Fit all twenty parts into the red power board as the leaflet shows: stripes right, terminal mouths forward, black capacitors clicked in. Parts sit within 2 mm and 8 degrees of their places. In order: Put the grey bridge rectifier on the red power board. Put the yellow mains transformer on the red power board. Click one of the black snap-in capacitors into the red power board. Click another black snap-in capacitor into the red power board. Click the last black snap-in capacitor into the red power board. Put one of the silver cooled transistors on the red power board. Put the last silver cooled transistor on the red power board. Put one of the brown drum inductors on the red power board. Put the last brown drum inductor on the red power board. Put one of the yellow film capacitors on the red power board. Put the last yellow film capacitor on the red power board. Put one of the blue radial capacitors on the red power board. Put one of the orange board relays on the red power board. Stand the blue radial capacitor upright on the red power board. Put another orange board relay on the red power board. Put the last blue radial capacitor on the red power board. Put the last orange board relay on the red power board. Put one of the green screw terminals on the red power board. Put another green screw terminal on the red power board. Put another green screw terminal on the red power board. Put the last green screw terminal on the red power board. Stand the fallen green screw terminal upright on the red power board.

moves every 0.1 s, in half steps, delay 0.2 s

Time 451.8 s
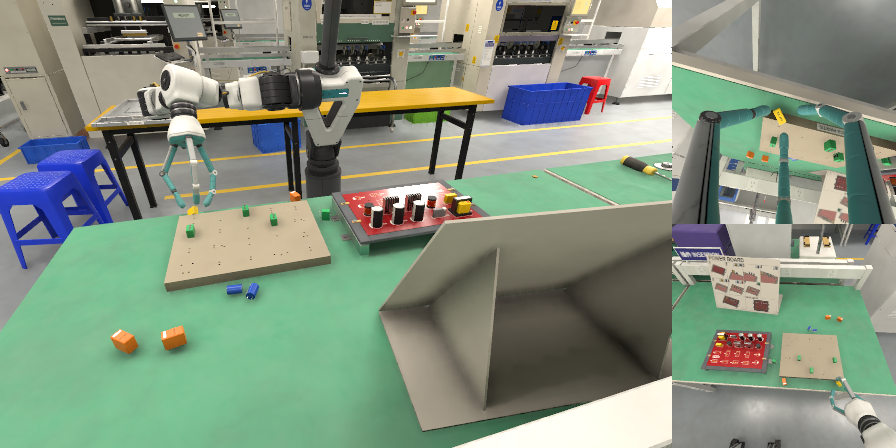C532 R415596429515581443599485504047t500470699i526515700m474515699e353563542

hold
hold
hold
Rt500499500i486492500m499501500
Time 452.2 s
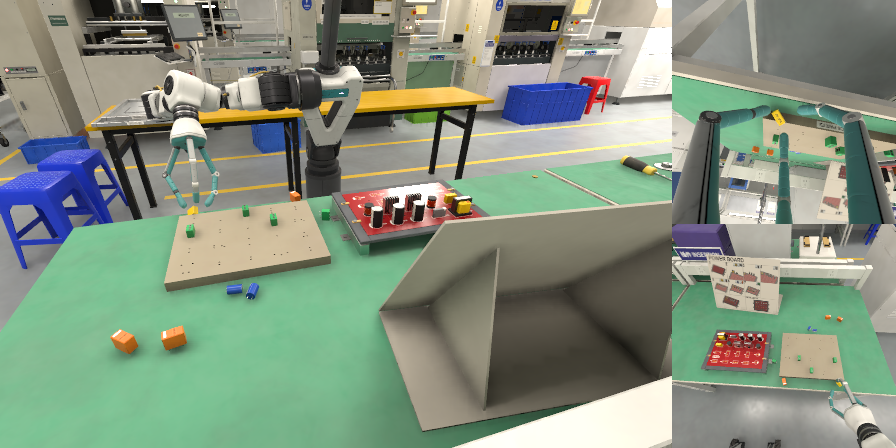C532 R415596429516577438598480501047t500470699i526515700m474515699e353566547

hold
Ri486492500
Ri491495499
Ri495497500
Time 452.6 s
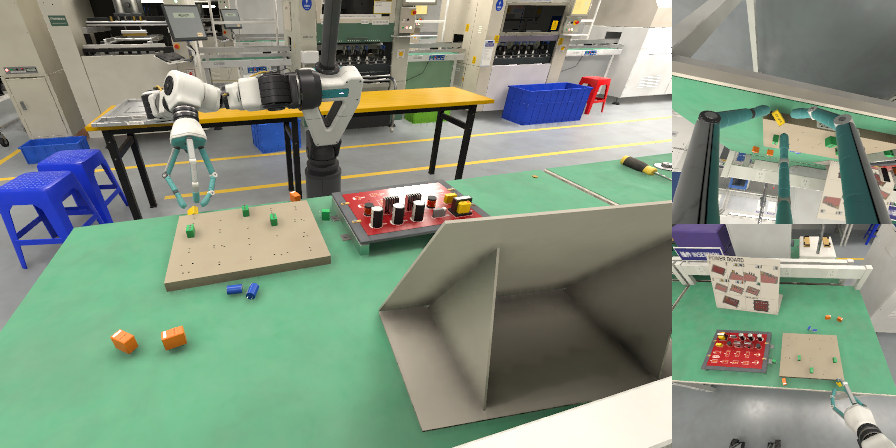C532 R415596429516577438598480501039t500469699i514508700m473516699e353566548

hold
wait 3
R503500498
R504502492
R506506488
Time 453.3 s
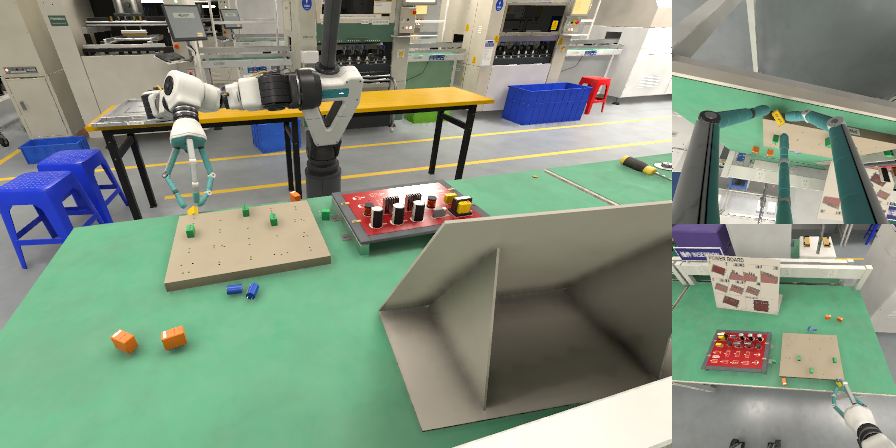C532 R415596429516577438598480501035t500469699i508504700m473516699e353566547

R505506486
R505506489
R504504492
R505502494
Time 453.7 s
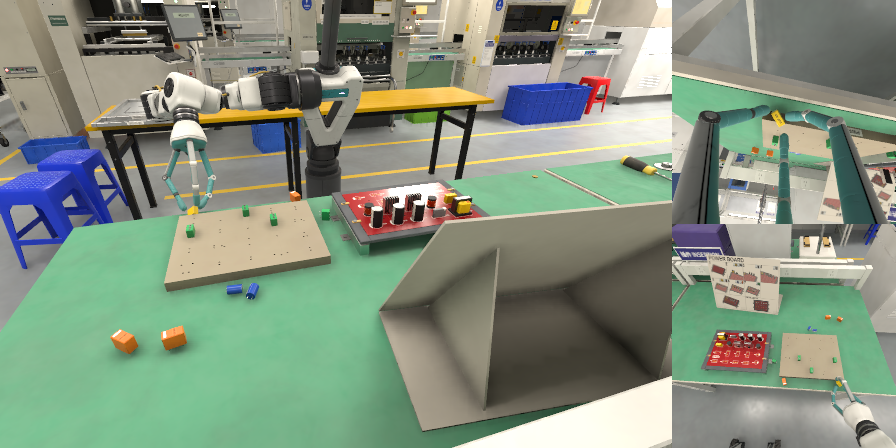C532 R416597428516577438598480501035t500469699i508504700m473516699e353565546

hold
R503498498
hold
R501498502
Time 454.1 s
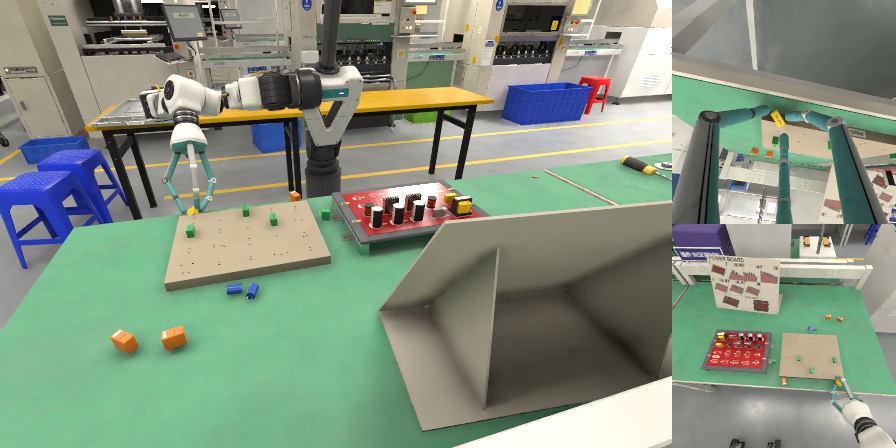C532 R416598426516577438598480501035t500469699i508504700m473516699e353564545

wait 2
R500496500
R497494500501500502500
R496492498
R495490496503500500500
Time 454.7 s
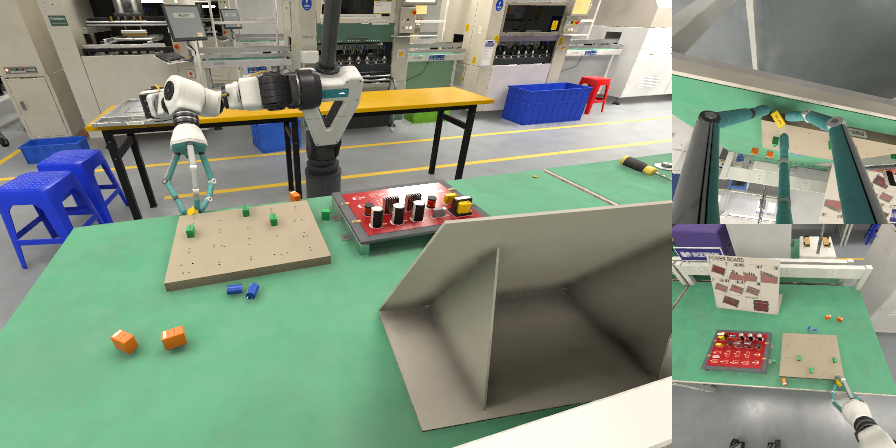C532 R416599426516577438598480501035t500469699i508504700m473516699e353564544

R495490496503500500500
R495488494504500502500
R495488494504500502500i498499499
R495488494504500502500i494497497
